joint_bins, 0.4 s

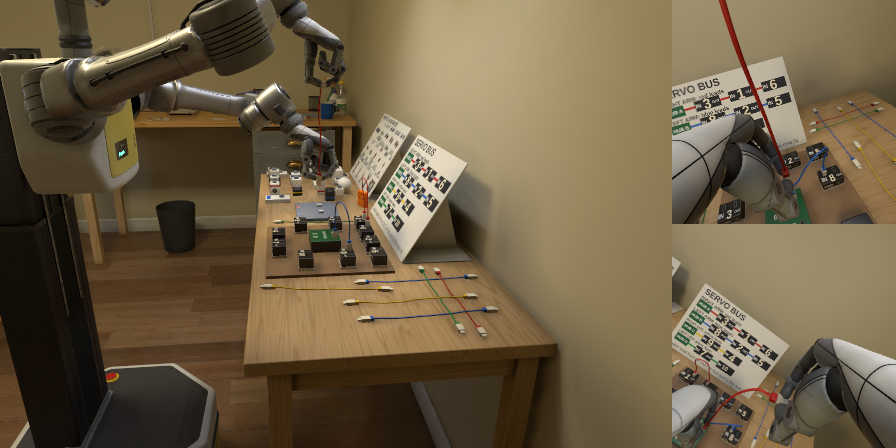R joints 98 50 -59 119 76 -99 87, 597 -52 1205, 0 0 -100, 100 0 0, 1, tips 18 39 122, 19 62 123, 7 49 68, -11 46 60. L joints 66 45 -67 128 40 -81 106, 591 9 968, -1 -36 -93, -100 -7 3, 0, tips 18 -39 122, 19 -62 123, 7 -47 75, -11 -43 66. Torso joints 679. Base. Camera 488 -1171 1285, 12 93 -35, 99 -12 1

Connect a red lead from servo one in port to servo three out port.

127 129 129 129 128 129 128 1 128 128 128 128 128 128 128 128 128 128 128 128 128 129 129 129 129 128 128 0 128 127 128 128 129 128 128 128 125 128 127 125 128 128 128 128
